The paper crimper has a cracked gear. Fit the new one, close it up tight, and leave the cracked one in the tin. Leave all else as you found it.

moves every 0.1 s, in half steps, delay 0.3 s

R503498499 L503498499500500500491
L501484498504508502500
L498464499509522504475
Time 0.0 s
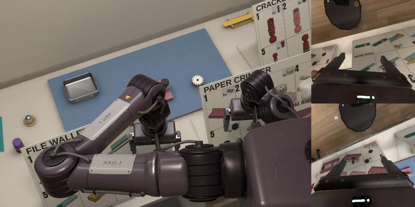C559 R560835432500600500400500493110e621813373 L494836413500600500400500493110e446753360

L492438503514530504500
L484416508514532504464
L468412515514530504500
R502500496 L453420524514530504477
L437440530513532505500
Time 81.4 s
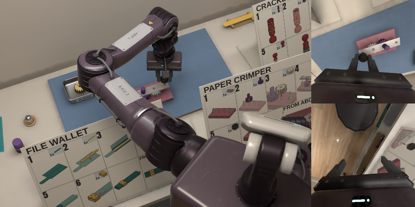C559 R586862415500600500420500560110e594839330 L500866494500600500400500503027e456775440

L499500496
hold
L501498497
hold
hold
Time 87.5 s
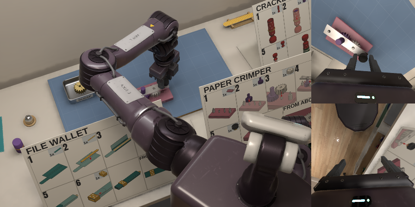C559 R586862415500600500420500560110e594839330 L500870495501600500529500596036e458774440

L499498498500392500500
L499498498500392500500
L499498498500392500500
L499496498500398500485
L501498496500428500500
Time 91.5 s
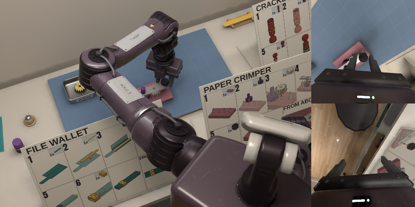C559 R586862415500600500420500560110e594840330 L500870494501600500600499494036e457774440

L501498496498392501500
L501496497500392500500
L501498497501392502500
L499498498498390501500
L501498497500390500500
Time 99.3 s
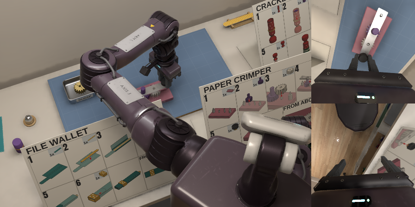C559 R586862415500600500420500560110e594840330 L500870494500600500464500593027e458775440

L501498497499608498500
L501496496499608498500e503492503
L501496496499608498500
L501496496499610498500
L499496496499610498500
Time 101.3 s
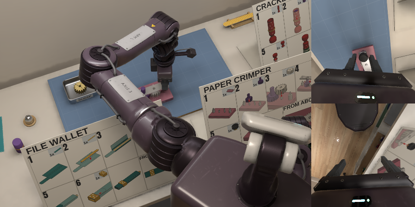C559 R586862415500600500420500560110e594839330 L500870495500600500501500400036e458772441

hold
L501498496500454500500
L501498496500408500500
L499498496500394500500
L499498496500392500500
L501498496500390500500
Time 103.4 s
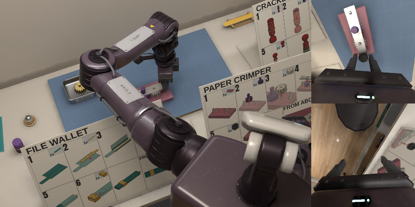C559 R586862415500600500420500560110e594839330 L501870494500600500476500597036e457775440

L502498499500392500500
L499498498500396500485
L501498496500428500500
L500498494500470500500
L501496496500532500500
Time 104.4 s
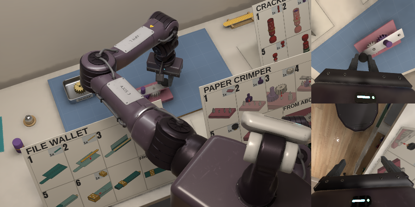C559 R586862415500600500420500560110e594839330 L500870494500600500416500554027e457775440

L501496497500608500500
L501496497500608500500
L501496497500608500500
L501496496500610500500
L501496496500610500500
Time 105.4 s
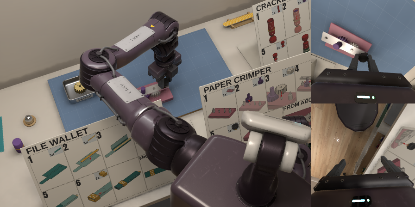C559 R586862415500600500420500560110e594839330 L500870494500600500583500555027e458774440

L501496496500610500500e504492505
L501496496500610500500
L501496496500608500500
L501496496500608500500
L499496496500608500500
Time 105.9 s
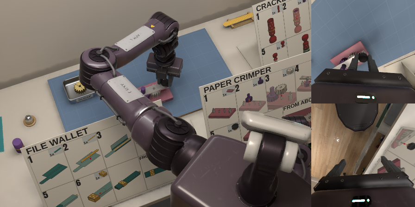C559 R586862415500600500420500560110e594840330 L500870494500600500589500455027e458773441

L499496496500602500515
L499496496500572500509
L501498496500530500500
L499498496500470500500
L499498496500418500500
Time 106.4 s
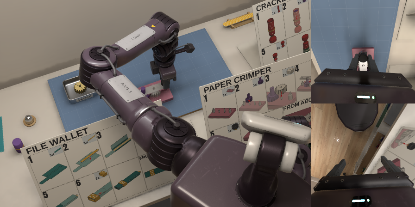C559 R586862415500600500420500560110e594839330 L500870494500600500512500401027e458773441

L499498498500394500500
L501498497500390500500
L501498497500392500500
L501498497500392500500
L501496497500392500500e506498504
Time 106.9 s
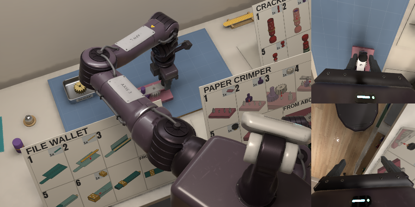C559 R586862415500600500420500560110e594839330 L500870494500600500562500422036e458774441

L501498496500392500500
L503498497500392500500
L501498497500390500500
L502496499501390502500
L501498497501392502500
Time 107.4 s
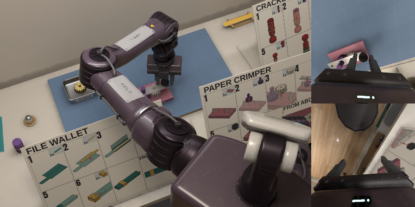C559 R586862415500600500420500560110e594839330 L500870494501600499597499524036e458774441

L501498497500392500500
L499498498500392500500
L499498496500392500500
L501496497500392500500
L499496498500392500500
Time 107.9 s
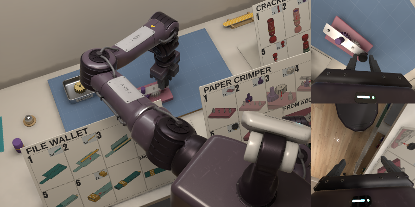C559 R586862415500600500420500560110e594839330 L501870495500600500537500593036e458775440

L499498498500390500500
L499498498500390500500e506500504
L502498499500392500500e506498504
L502496499500392500500
L499498496500398500483
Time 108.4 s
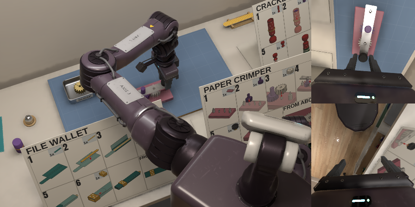C559 R586862415500600500420500560110e594839330 L500870494500600500438500579036e458776440

L499498496500428500500
L501498497500462500500
L501498497500484500500
hold
hold
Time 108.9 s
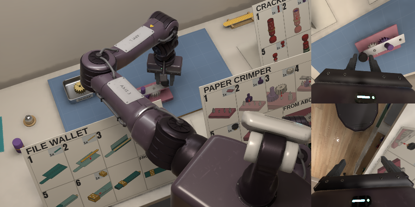C559 R586862415500600500420500560110e594839330 L500870495500600500400500506027e458776440

hold
L501498497500500500490
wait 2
L501498497500546500500
L501498497500592500500
L501498497500606500500
L501498496500606500500
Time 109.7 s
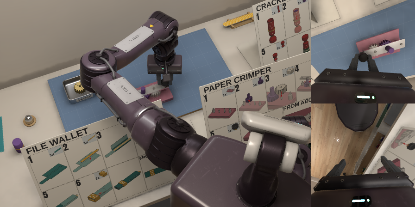C559 R586862415500600500420500560110e594839330 L500870495500600500403500526027e458776440

L501498496500606500500
L501498496500606500500
L501498496500606500500
L499498496500606500500
L499498496499606498500
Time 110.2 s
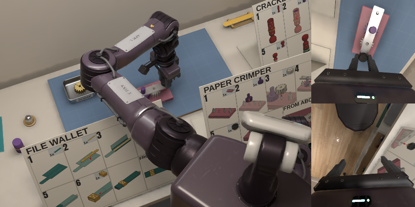C559 R586862415500600500420500560110e594839330 L501870494500600500471500596027e458776440

L499498496499606498500
L499498498500606500500e504492505
L499498498500606500500
L499498498499606498500
L499498498499606498500
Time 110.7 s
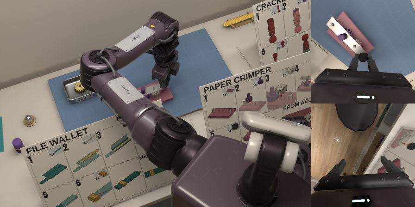C559 R586862415500600500420500560110e594839330 L501870494500600500558500581027e458774441

L499498498500606500500
L499498498500602500500
L499498498499584498500
L499498498499566498500
L499498498500558500500
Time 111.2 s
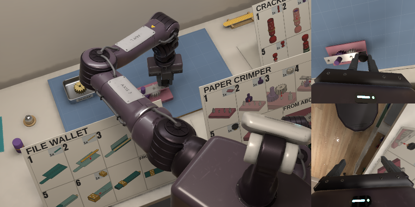C559 R586862415500600500420500560110e594840330 L500870494500600500599500487027e458774441

L499498498500552500500
L499498498500534500500
hold
hold
L501498497500504500519
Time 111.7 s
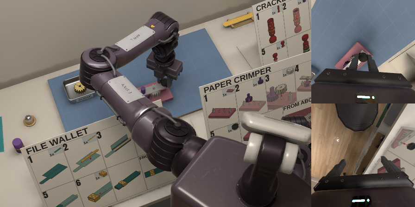C559 R586862415500600500420500560110e594840330 L500870494500600499586499449027e458774441

hold
hold
hold
hold
hold
L499494496
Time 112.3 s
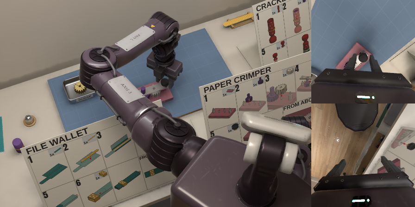C559 R586862415500600500420500560110e594840330 L500870495500600499585499448046e458774441

L499478496
L501458497
L509444503
L521440512
L535452522
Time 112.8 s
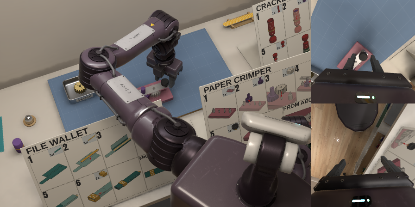C559 R586862415500600500420500560110e594840330 L500866494500600499585499447046e457773440

L542466530
L536478526
L527486516e529496518
L512492504
hold
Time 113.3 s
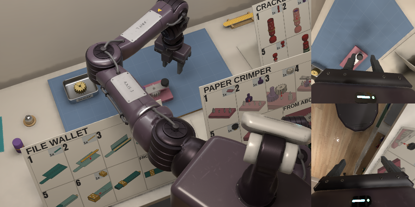C559 R587862415500600500420500560110e594840330 L509855501500600499585499447046e464773445

hold
hold
L501498497
hold
hold
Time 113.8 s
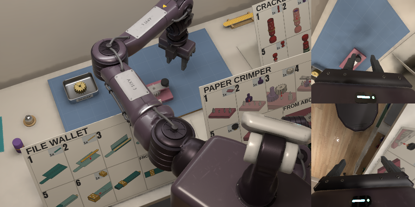C559 R586862415500600500420500560110e594839330 L510854502500600499585499447046e465772446

hold
hold
hold
hold
hold
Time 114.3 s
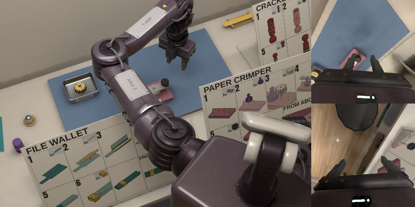C559 R586862415500600500420500560110e594839330 L510854502500600499585499447046e465772446

hold
hold
hold
hold
hold
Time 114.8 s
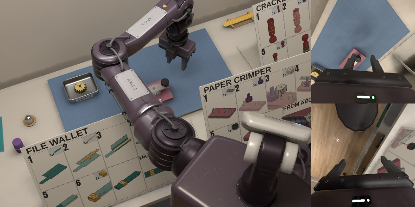C559 R586862415500600500420500560110e594839330 L510854502500600499585499447046e465772446

done
